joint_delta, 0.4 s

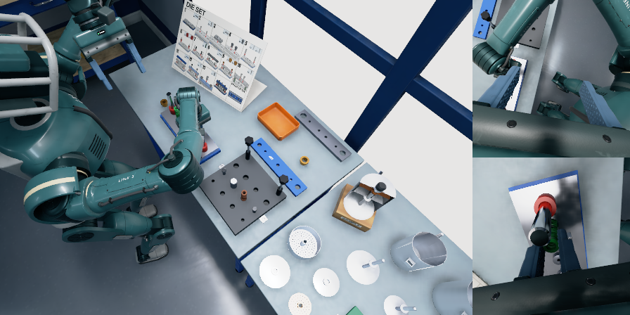R joints 109 16 -111 98 -74 73 151, 431 -22 940, 1 0 -100, -97 -25 -1, 19. L joints 125 22 -60 100 123 -91 -157, 285 -28 1296, 15 -50 -85, -96 -28 0, 82. Torso joints 363. Base. Camera 349 -600 1808, 18 44 -88, 93 -38 1

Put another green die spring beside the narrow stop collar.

R491498494499491491502481
